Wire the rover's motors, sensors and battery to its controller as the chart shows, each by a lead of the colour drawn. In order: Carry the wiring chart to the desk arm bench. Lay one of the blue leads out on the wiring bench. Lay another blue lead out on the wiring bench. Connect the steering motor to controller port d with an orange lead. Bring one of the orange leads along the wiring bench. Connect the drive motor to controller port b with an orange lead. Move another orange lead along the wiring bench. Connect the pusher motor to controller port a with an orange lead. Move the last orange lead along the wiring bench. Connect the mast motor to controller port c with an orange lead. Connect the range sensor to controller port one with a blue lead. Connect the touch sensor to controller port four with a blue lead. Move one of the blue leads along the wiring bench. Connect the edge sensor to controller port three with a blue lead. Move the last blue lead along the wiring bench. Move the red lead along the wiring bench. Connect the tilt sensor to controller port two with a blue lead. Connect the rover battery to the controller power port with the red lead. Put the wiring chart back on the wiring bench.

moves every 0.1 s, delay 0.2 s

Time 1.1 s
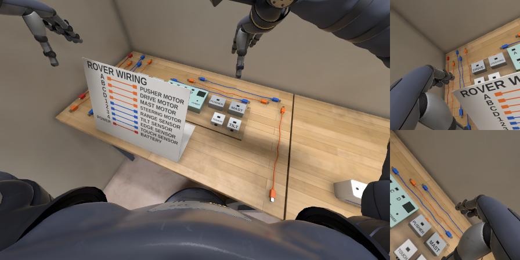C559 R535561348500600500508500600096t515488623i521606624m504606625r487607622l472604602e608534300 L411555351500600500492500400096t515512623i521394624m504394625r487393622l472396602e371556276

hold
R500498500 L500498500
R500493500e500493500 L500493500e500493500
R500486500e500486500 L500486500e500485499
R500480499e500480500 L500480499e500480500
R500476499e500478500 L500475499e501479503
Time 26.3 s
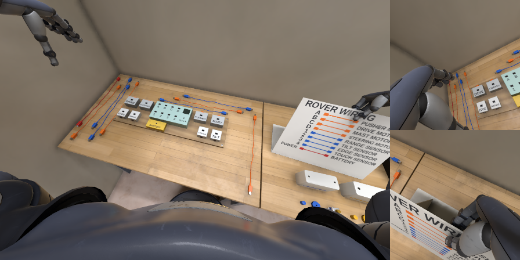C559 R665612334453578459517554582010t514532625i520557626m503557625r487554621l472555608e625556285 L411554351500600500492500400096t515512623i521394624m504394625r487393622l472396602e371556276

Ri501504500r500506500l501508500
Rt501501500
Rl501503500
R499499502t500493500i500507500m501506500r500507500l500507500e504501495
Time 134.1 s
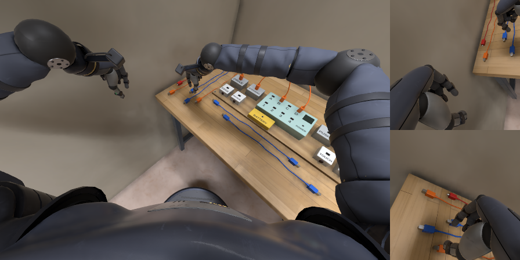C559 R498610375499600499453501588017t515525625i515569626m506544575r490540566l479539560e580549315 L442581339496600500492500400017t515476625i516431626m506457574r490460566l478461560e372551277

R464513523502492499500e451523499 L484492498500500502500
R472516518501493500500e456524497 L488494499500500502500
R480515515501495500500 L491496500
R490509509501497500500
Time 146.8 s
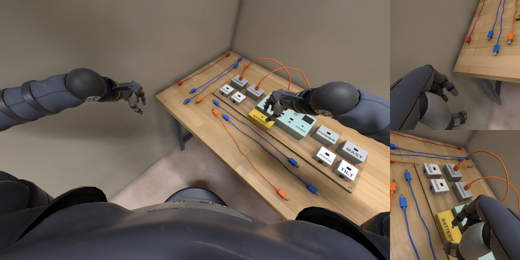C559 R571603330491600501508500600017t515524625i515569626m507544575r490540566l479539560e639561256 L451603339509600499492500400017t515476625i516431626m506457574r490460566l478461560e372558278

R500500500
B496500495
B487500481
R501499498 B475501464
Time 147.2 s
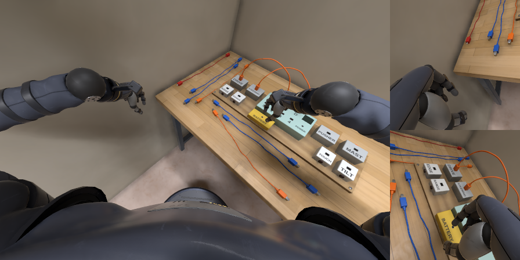C559 R571603330491600501508500600017t515524625i515569626m507544575r490540566l479539560e639561256 L451603339509600499492500400017t515476625i516431626m506457574r490460566l478461560e372558277

B467501452
L502498497 B467501453
B475501464
B488500481
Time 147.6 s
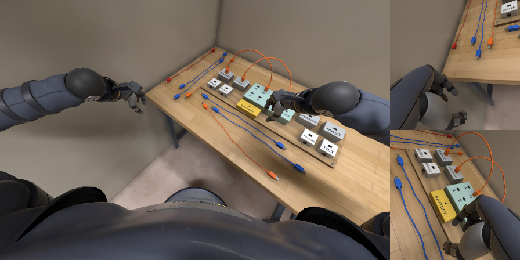C558 R571603330491600501508499600017t515524625i515569626m507544575r490540566l479539560e638561257 L451603340509600499492500400017t515476625i516431626m506457574r490460566l478461560e372558279

L498502503 B498500490
R499502504 B501500482
B500500465
R502499497 B500500450
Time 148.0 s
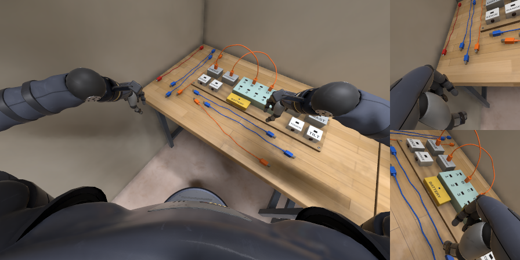C559 R571603329491600501508500600017t515524625i515569626m507544575r490540566l479539560e639561256 L451603339509600499492500400017t515476625i516431626m506457574r490460566l478461560e372558276

L502499499 B500500440
R501500500 B500500433
B500500430
L500500500 B500500430
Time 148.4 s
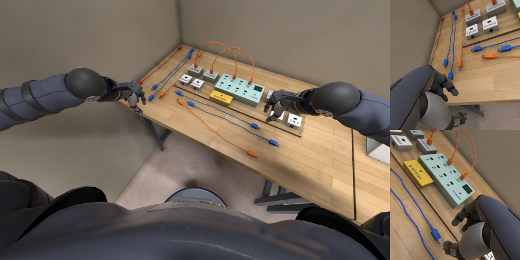C559 R571603329491600501508499600017t515524625i515569626m507544575r490540566l479539560e638561259 L451603339509600499492500400017t515476625i516431626m506457574r490460566l478461560e371558274

L501499499 B500500435
B500500444
B500500456
B500500469
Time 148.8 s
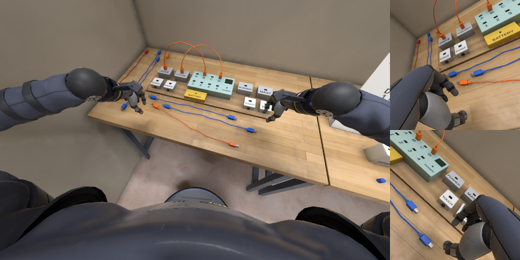C559 R571603329491600501508500600017t515524625i515569626m507544575r490540566l479539560e638560258 L451603339509600499492500400017t515476625i516431626m506457574r490460566l478461560e371558275

R499500500 L498500500 B500500485
R498500501 L498500499
hold
L499500500
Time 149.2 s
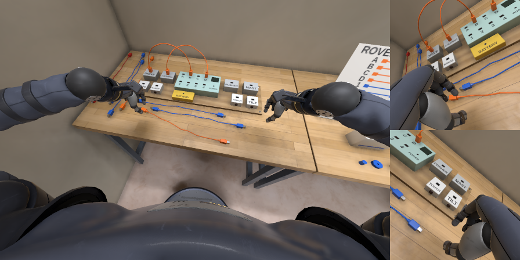C559 R571603329491600501508499600017t515524625i515569626m507544575r490540566l479539560e638560255 L451603339509600499492500400017t515476625i516431626m506457574r490460566l478461560e372558278

hold
hold
R488503507499501493500 L499504505502503507500
R474505512497503486500 L497508510504506514500
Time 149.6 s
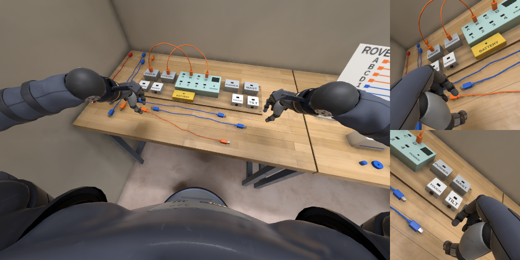C559 R571603330491600501508500600017t515524625i515569626m507544575r490540566l479539560e638561256 L451603339509600499492500400017t515476625i516431626m506457574r490460566l478461560e372558277

R468506507497504483500 L496510514504507516500
R469507495497504482500 L496511514505507517500
R469506486497503482500e460507554 L497510511505507517500
R470507483497503483500e457495552 L497509510505507517500
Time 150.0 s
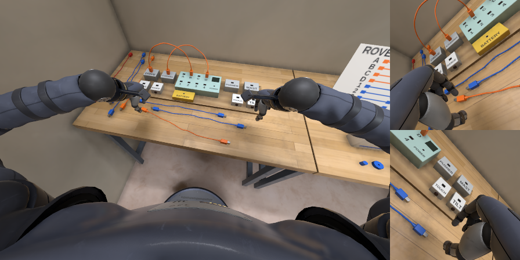C559 R562605331511599497513501599017t515524625i515569626m507544575r490540566l479539560e630567274 L449606344490599504483502401017t515476625i516431626m506457574r490460566l478461560e375560282

R470508483497503484500e456478550 L497510512505507516500
R471509484497503484500e450454550 L497511512505507515500
R473510485497503483500e441442547 L496512511505507515500
R474511487496504483500e432450538 L496512510505507516500
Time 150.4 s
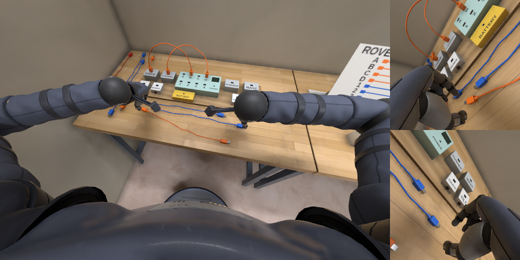C559 R549608324534594492517502598017t515524625i515569626m507544575r490540566l479539560e612565297 L446611349466593514472504404017t515476625i516431626m506457574r490460566l478461560e379563289

R472513489496504483500e426467529 L496513511505507517500
R472516491497503483500e424482520 L497514512505507517500
R475520492497503485500e433495512 L497515510504507515500
R479521493497503488500e446502506 L497514508503506512500
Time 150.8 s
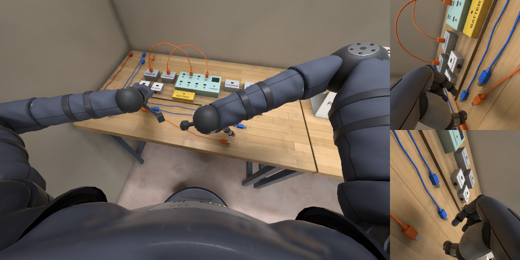C559 R538613319557581486523501597017t515524625i515569626m507544575r490540566l479539560e583545314 L444616355447581525461503408017t515476625i516431626m506457574r490460566l478461560e383566294

R487515495498502493500e467506502 L498509505503504508500
Re487502500 L500504501
R500501500
R500499500500499500500
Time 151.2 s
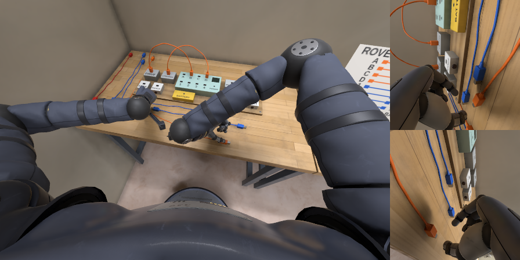C559 R532620317568571481527500596017t515524625i515569626m507544575r490540566l479539560e560544317 L443620358437571533454500411017t515476625i516431626m506457574r490460566l478461560e387568296

hold
R500501500t500504500i500496500 L500501500t500496500i500503500
R500510500t501505499i501495499m500500499e502511501 L500510500t500495499i500504499r500500499
R500522499t500502500i500497500e500522501 L501522499499500500500t500497500i500503500
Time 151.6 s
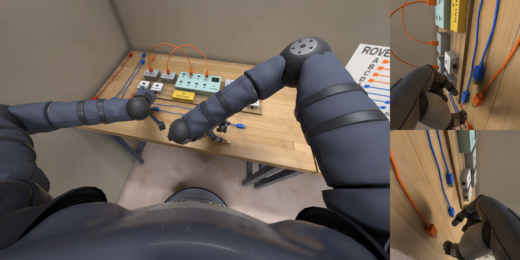C559 R531620317568571482526500597017t515524625i515569626m507544575r490540566l479539560e559544317 L443620358437571533454500411017t515476625i516431626m506457574r490460566l478461560e386569296

R500527499t500501500e499526500 L501527499t500497499i500504499e501510500
R500524499e499525499 L500524499t499500500i499501500
R500514499m500500501 L500514499
hold
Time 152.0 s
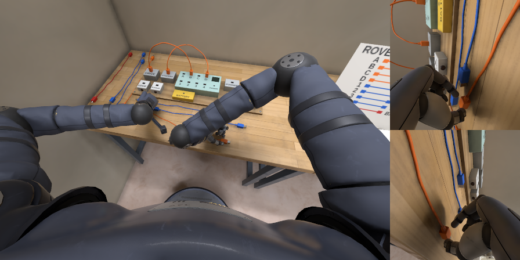C559 R531629316569570482526500597012t515528624i515565626m507544574r490540566l479539560e558552317 L443629358437571532454500411010t515471624i516435625m506457574r490460566l478461560e387572296

R500500500 L500500500t500501500
Rt500503500i500495500 Lt500499500i500502500
Rt500505500i500493500 Lt500496500i500505500
Rt500505500i501493500
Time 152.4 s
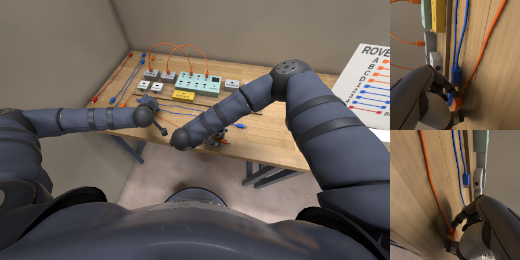C559 R531631316568571482526500597012t515528624i515565626m507544574r490540566l479539560e558555317 L443632358437571532454500411011t515472624i515435625m506457574r490460566l478461560e388573297

Rt500505500i501492499 Lt500496500i501506500
Rt500502499i501495498 Lt500497500i501506500
Rt500506498i501492497m500500498r500500499l500500499 Lt500501500i500502499
Rt501509497i501491497m500500497r500500497l500500497 Lt501496499i501506498l501500499
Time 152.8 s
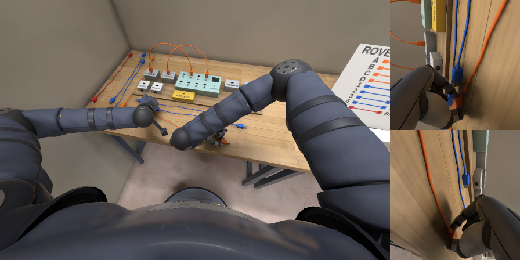C559 R531631316568571482526500597005t515531625i516559626m507544575r490540566l479539560e558555317 L443631358437571532454500411005t515468624i515439626m506457574r490460566l478461560e388573297

Rt501507498i501495499m500500497 Lt501491498i501509497m500500497r500499498l501499498
Rm500500497r500500497l501500497 Lt501493498i501505498r500500497l501500497
Rm500500497r500500497 Lt501495499i501504499m500500497r500500497l501500497
Rt501505499i501494498m500500497l500501498 Lm500500497r500500497
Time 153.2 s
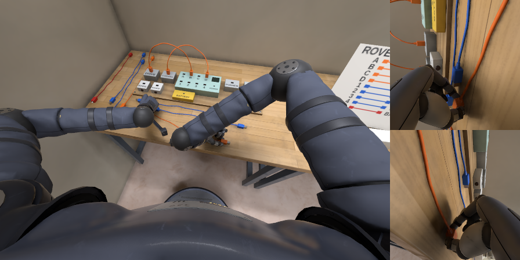C559 R531631316568571482526500597005t515532624i516559626m507544572r490540563l479539557e558555317 L443631358437571532454500411004t515467624i516441625m506456573r490460564l479461558e388573297

Lt500496499m500500497l500499498
Rm500500498r500501499l500501499 Lt500495498i500506498m500500497r500499498
R500499500t501507498i501494498 L500500500500499499500t501493498i501508498m500500497r500499498l500499498
R501490501500500504500t501508498i501492498m500500498r500501498l500501499 L501490501498498496500t501491497i502509497m500500497r500499497l500499498
